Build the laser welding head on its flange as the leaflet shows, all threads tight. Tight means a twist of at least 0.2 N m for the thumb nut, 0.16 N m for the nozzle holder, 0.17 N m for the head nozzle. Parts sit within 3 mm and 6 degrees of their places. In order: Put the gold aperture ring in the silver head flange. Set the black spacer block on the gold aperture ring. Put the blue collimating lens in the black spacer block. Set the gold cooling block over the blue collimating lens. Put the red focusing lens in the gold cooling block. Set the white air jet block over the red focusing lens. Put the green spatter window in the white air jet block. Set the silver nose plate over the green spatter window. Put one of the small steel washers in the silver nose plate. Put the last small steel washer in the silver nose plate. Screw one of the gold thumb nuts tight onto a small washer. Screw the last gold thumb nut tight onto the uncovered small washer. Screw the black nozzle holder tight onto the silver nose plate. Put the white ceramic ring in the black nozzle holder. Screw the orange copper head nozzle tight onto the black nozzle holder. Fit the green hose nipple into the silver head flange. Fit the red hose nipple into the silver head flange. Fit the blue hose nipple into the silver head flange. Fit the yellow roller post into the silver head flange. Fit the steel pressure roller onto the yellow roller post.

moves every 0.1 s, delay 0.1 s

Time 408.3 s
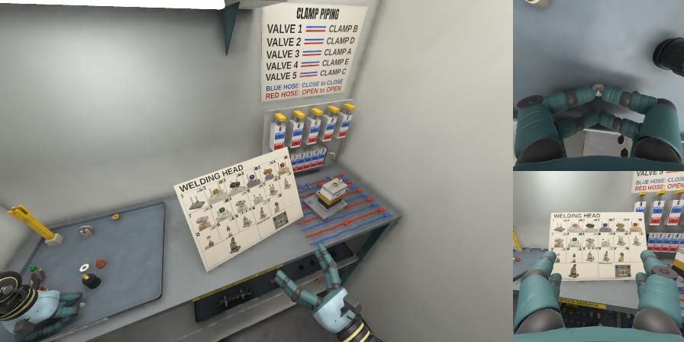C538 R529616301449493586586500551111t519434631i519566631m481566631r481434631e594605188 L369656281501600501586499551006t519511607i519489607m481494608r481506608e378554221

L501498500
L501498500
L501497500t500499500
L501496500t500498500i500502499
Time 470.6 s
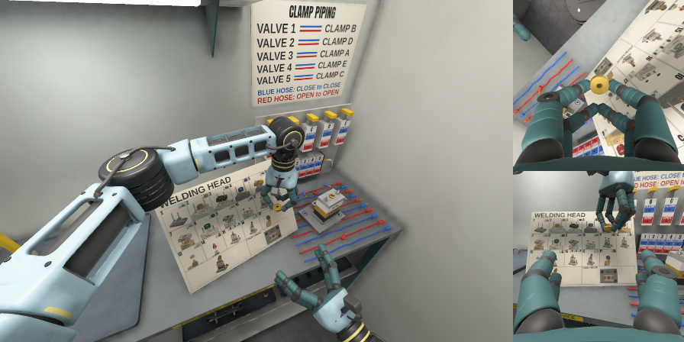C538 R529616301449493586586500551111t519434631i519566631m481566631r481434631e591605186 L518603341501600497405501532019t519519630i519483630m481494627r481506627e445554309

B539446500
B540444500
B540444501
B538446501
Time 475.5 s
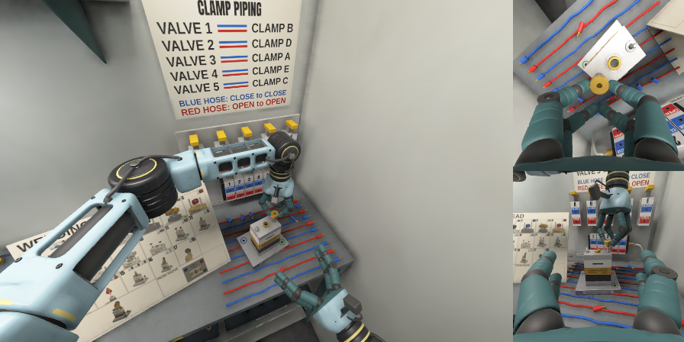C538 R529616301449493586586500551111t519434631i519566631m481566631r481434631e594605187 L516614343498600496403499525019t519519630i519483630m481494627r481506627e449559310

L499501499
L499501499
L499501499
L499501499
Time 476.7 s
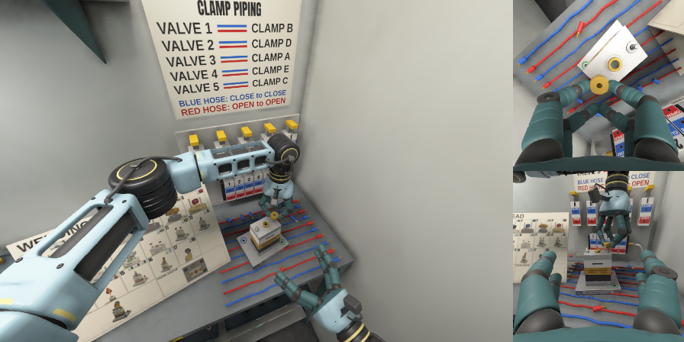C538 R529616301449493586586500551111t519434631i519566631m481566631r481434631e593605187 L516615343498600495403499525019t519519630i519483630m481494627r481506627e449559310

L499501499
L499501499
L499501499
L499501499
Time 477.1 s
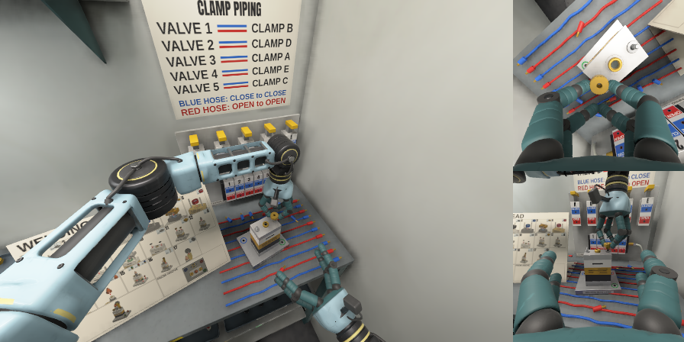C538 R529616301449493586586500551111t519434631i519566631m481566631r481434631e593605187 L516616343498600495403499525019t519519630i519483630m481494627r481506627e449560310

L499501499
L499501499
hold
hold
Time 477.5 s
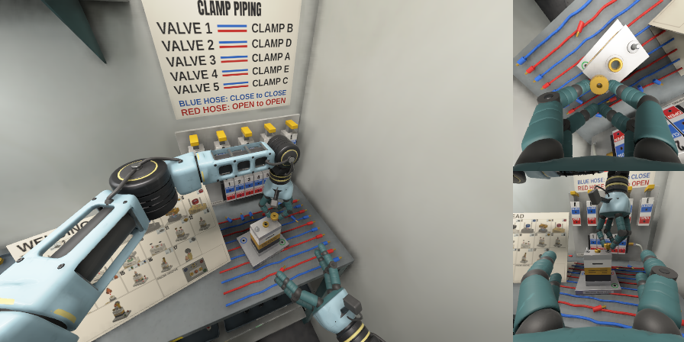C538 R529616301449493586586500551111t519434631i519566631m481566631r481434631e593605187 L516616343498600495403499525019t519519630i519483630m481494627r481506627e449560310

hold
hold
L499500499
hold
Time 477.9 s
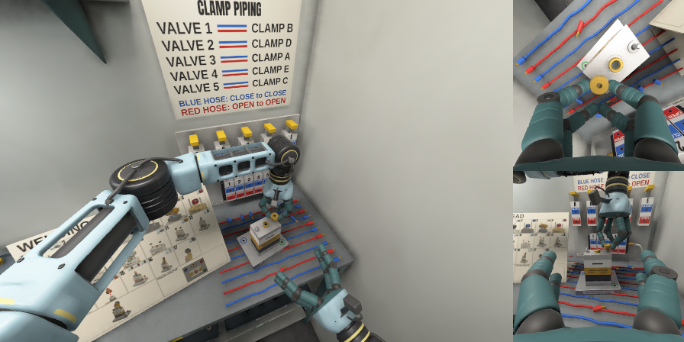C538 R529616301449493586586500551111t519434631i519566631m481566631r481434631e593605187 L516617343498600495403499525019t519519630i519483630m481494627r481506627e449560310

hold
L498500499
L498501499
hold
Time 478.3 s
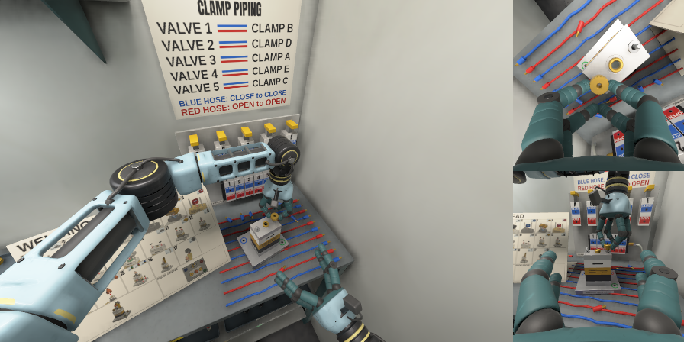C538 R529616301449493586586500551111t519434631i519566631m481566631r481434631e593605187 L516617343498600495403499525019t519519630i519483630m481494627r481506627e449560310

L499499499
hold
hold
hold
hold
hold
Li500521491m500507496r500492496
L498499499t500488496i500518493m500505498r500495498
Lt500489496i500516493m500503498r500496498
Lt500490497i500516494m500502499r500497499
Lt500491497i500515494m500502499r500498499
Lm500502499
Li500514495m500501500
Lt500492498r500499500
hold
Li500513495
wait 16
L499499499500502500500
L499499499500508500500
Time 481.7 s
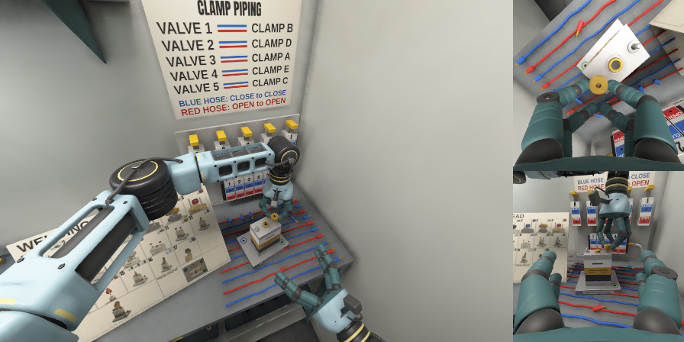C538 R529616301449493586586500551111t519434631i519566631m481566631r481434631e593605187 L516617343498600495403499525020t519518631i519482631m481493627r481507627e449560310

L499499499500514499500
L499499499500519499500
L498499499500521499500
L498499499500521499500
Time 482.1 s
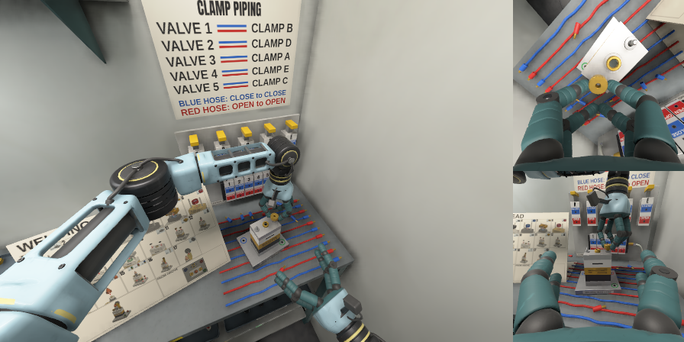C538 R529616301449493586586500551111t519434631i519566631m481566631r481434631e593605187 L516617343498600496408500538020t519517631i519481631m481493627r481507627e449560310

L498499499500519499500
L497500499500514499500
Lt500495498m500501499
hold
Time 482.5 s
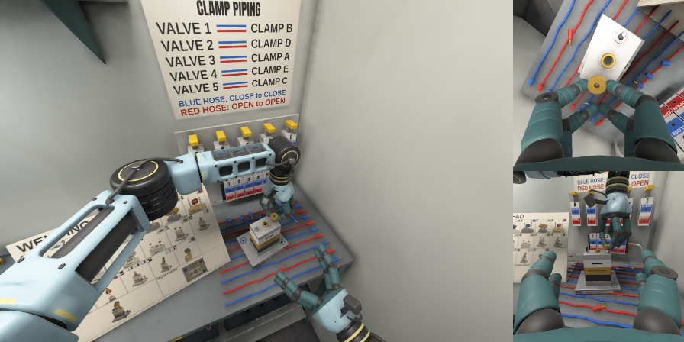C538 R529616301449493586586500551111t519434631i519566631m481566631r481434631e593605187 L517617343498600496417501556020t519516630i519479631m481493627r481507627e448560310

L496499500
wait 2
Lt500498499i500511497m500501500r500499499
Lt500499500i500503499m500501500r500499500
Lt500502500i500499500m500498500r500502500
Lt500504500i500497499m500496500r500504500
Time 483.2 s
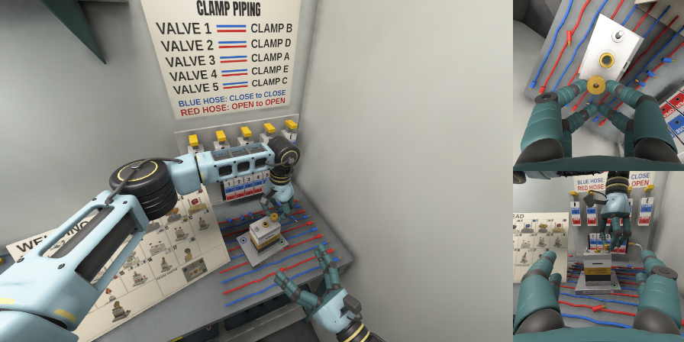C538 R529616301449493586586500551111t519434631i519566631m481566631r481434631e593605187 L517617343498600496418501557022t519516630i519477632m481492627r481507627e448560310

Lr500504500
hold
L499500499i500501500
hold
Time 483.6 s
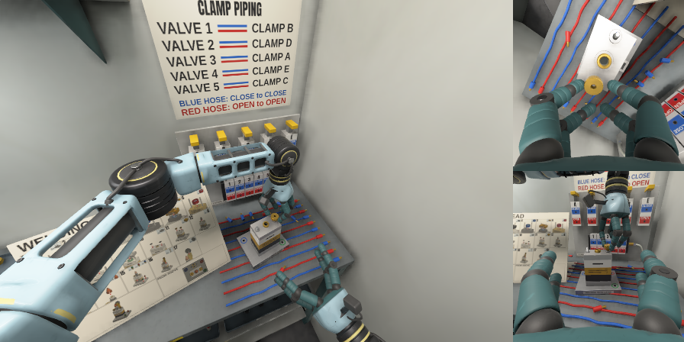C538 R529616301449493586586500551111t519434631i519566631m481566631r481434631e593605187 L516617343498600496418501557029t519520630i519474631m481488627r481511628e449560310

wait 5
Li500502500
hold
hold
hold
L500499499m500499500r500501500
L500498499501500500500
L502498498502500500500i500501499
L503498497503500499500
L503499497504500499500i500499500
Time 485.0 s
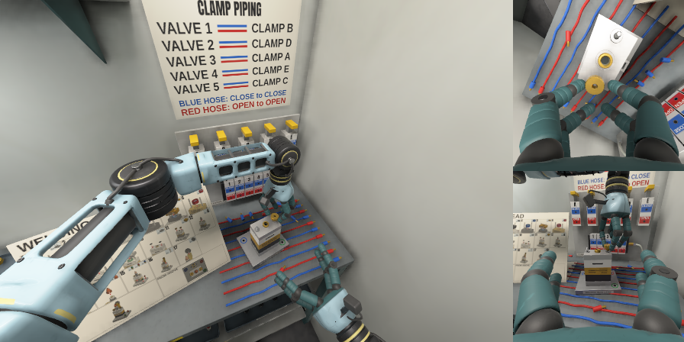C538 R529616301449493586586500551111t519434631i519566631m481566631r481434631e594605187 L517616343498600498418500557028t519520630i519475631m481488627r481512628e449560310

L502499498t500501500i500501500m500496501r500506501
L501499498t500502501i500502501m500493503r500508503
Li500502500m500492503r500508503
Lm500494502r500506502
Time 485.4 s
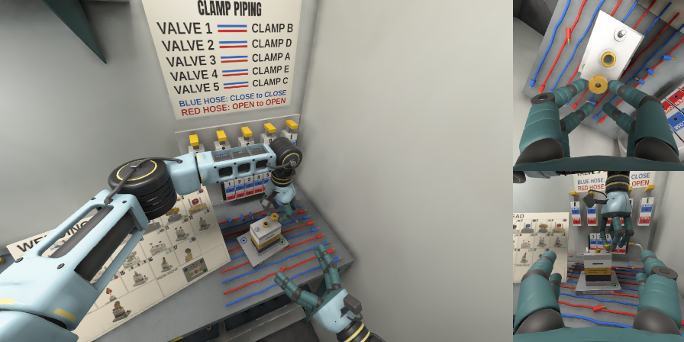C538 R529616301449493586586500551111t519434631i519566631m481566631r481434631e594605187 L518616342499600500418499557029t519521631i519476631m481483629r481517629e449560310

Lt500501500m500496501r500504501
Lm500497501
hold
Lt500495500i500505500m500504500r500496500
Lt500496500m500504500
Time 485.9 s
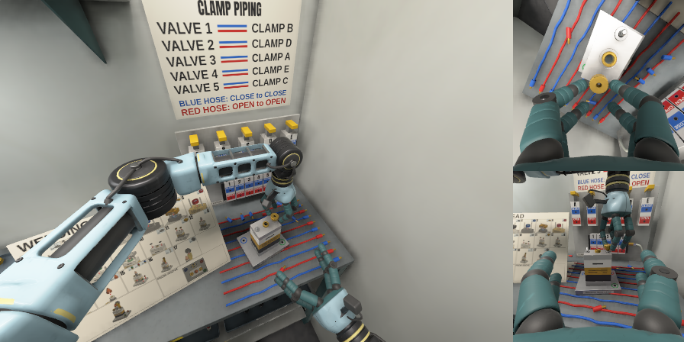C538 R529616301449493586586500551111t519434631i519566631m481566631r481434631e594605187 L518616342499600500418499557025t519520631i519479631m481480631r481520631e449560310

Lt500496500i500505500m500504500
Lt500501500i500505500m500504500r500496500
Li500500499m500504500r500496500
Lm500504501
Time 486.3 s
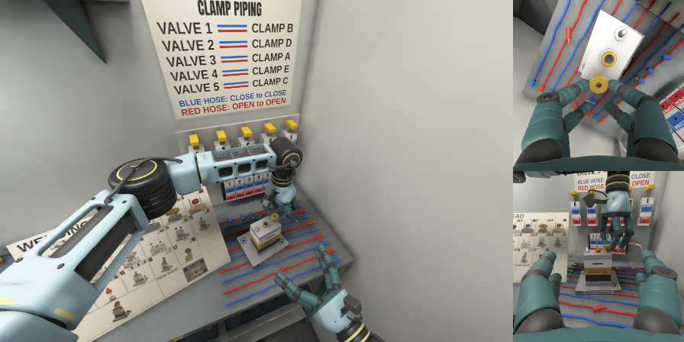C538 R529616301449493586586500551111t519434631i519566631m481566631r481434631e593605187 L518616342499600500418499557024t519521631i519481631m481484631r481515631e449559310

Li500499500m500504501r500496501
Lm500505500r500496500
Lm500506500r500496500
Lm500506500r500495500
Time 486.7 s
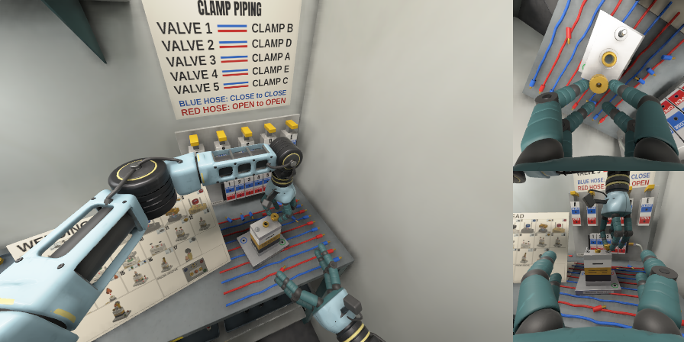C538 R529616301449493586586500551111t519434631i519566631m481566631r481434631e594605187 L518616342499600500418499557025t519521631i519480631m481490631r481511631e449560310

Lm500505500r500495500
Lm500505500r500495500
Lr500495500
Lt500496499i500506498m500505497r500496498
Lt500495500i500506500m500502499r500497500
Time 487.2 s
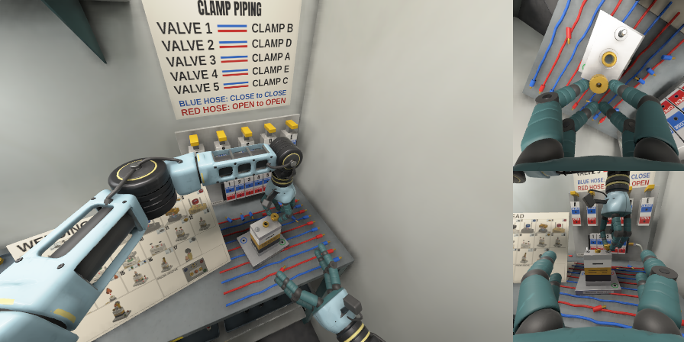C538 R529616301449493586586500551111t519434631i519566631m481566631r481434631e594605187 L518616342499600500418499557022t519520631i519481631m481494631r481507631e449560310

Lt500498500i500501500
Lt500497499i500505498m500507497r500493497
Lt500494497i500511495m500513494r500488494
Lt500491497i500516494m500517492r500484492
Lr500485492
Lt500491497
Li500514495
L500500499500504500500
L500500498500509500500
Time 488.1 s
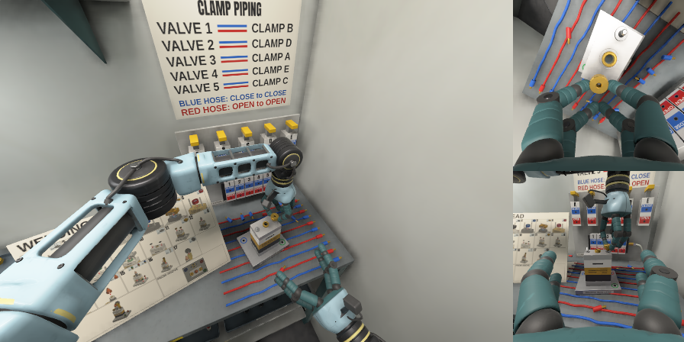C538 R529616301449493586586500551111t519434631i519566631m481566631r481434631e594605187 L518616342499600500419499558020t519518630i519482631m481495631r481506631e449560310

L501500498500515500500
L502501497500520500500
L502501497500523500500
L502501496500525500500
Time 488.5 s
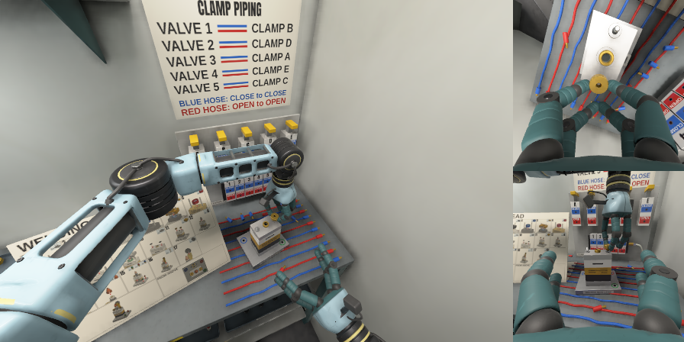C538 R529616301449493586586500551111t519434631i519566631m481566631r481434631e594605187 L519617342499600500430499571020t519518630i519482631m481495631r481506631e449560310

L502501496500526499500
L501501496500526499500
L501501496500526500500
L501500495500526500500
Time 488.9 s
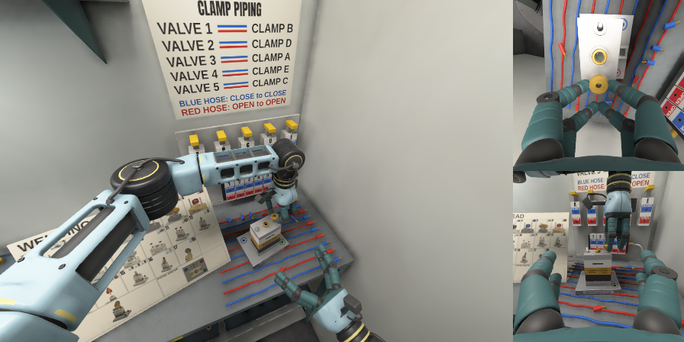C538 R529616301449493586586500551111t519434631i519566631m481566631r481434631e594605188 L520617341499600500452499588020t519518630i519482631m481495631r481506631e450560310

L501500495501527500500
L500500495500527500500
L500501495500526500500
L499501495500526500500
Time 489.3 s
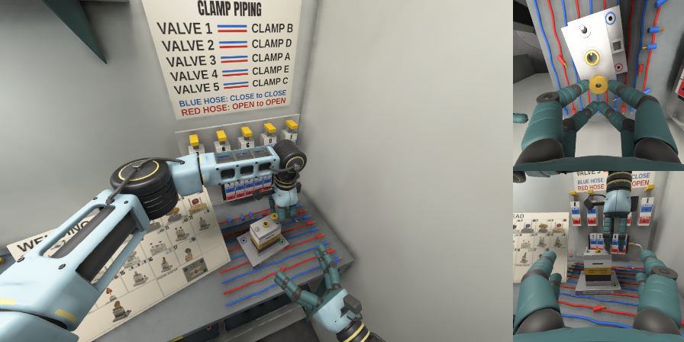C538 R529616301449493586586500551111t519434631i519566631m481566631r481434631e594605188 L520617339499600501479499598020t519518630i519482631m481495631r481506631e450560310

L499500495500526500500
L499500496500526499500
L499500496500526499500
L498500496500526499500
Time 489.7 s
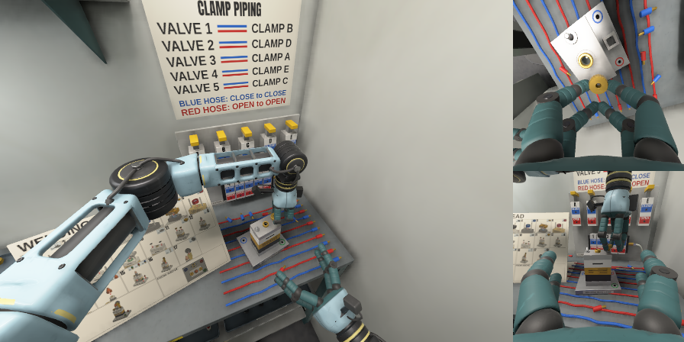C538 R529616301449493586586500551111t519434631i519566631m481566631r481434631e593605188 L520617338500600501507499600020t519518630i519482631m481495631r481506631e449560310

L498500496500526500500
L498501496500526500500
L498500496500526500500
L497500496500526500500
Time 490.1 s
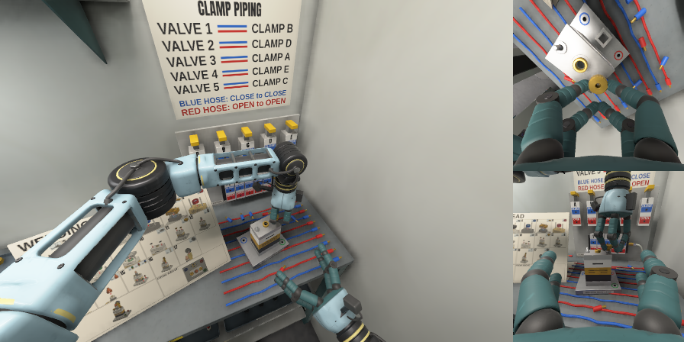C538 R529616301449493586586500551111t519434631i519566631m481566631r481434631e593605188 L520617337500600501535499594020t519518630i519481631m481495631r481506631e448560310

L497500496500526500500
L497501496500526500500
L496500496500526500500
L496500497500526500500
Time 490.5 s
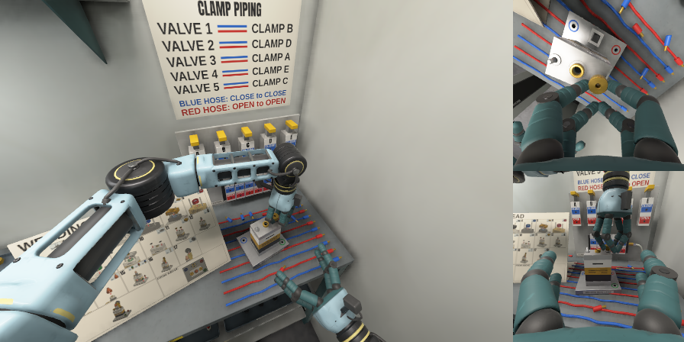C538 R529616301449493586586500551111t519434631i519566631m481566631r481434631e594605188 L520617335500600501559500581020t519518630i519482631m481495631r481506631e447559310

L496500497500526499500
L496500497500526499500
L496500497500526499500
L495500498500527500500
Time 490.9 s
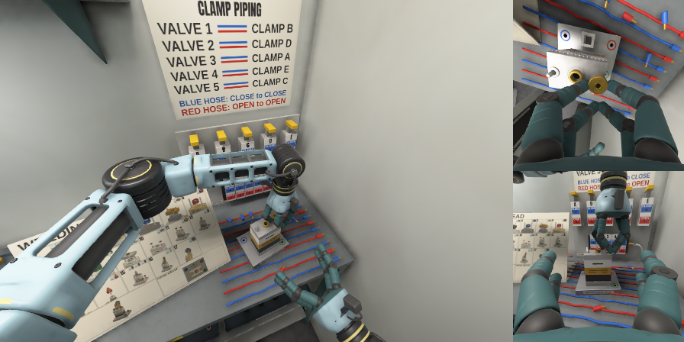C538 R529616301449493586586500551111t519434631i519566631m481566631r481434631e594605188 L519617334501600501581499558020t519518630i519481631m481495631r481506631e446559310

L495500498500527500500
L495501498500526500500
L495500499500526500500
L495500499500526500500
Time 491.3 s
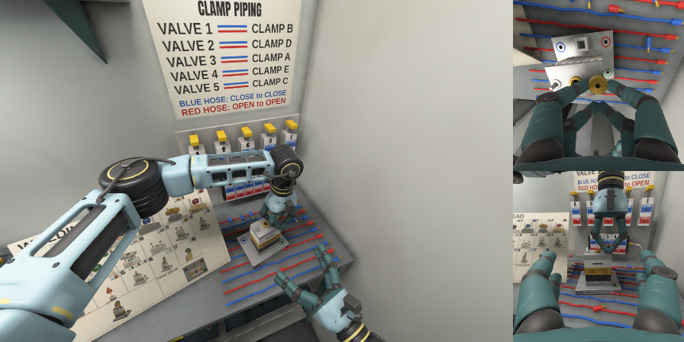C538 R529616301449493586586500551111t519434631i519566631m481566631r481434631e594605188 L517617334501600501593499536020t519518630i519482631m481495631r481506631e444559310

L495500499500526500500
L495500500500526500500
L495500500500526500500
L495500500500526500500
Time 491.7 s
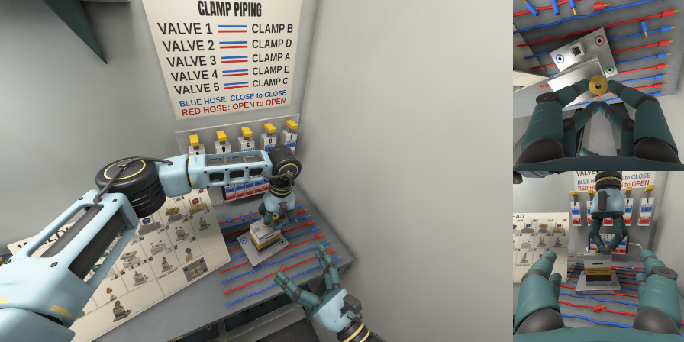C538 R529616301449493586586500551111t519434631i519566631m481566631r481434631e594605188 L516617333500600501600500505020t518518630i519482631m481495631r481506631e443559310

L495500500500526500500
L495500501500526500500
L495500501500526500500
L496500501500525500500t500493498i500516494
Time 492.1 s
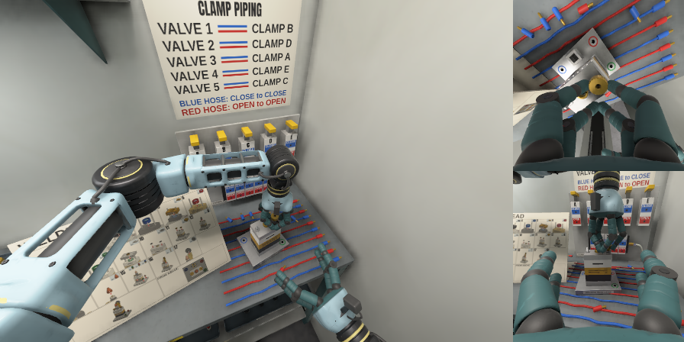C538 R529616301449493586586500551111t519434631i519566631m481566631r481434631e594605188 L514617333500600500597500477020t518518630i519482631m481495631r481506631e442559310

L496501501500522499500
L497500501500518499500
L498500501
L499500501500506500500
